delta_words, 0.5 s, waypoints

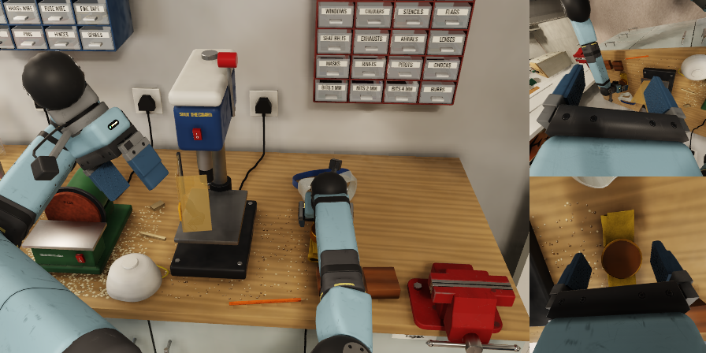R 128 754 934, 4 85 52, 100 0 -8, 94. L -196 412 602, 51 85 -15, -72 52 47, 94. Camera 818, -1 56 83, 100 2 0

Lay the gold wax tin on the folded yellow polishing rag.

R up 52 tipaway 0 L right 0
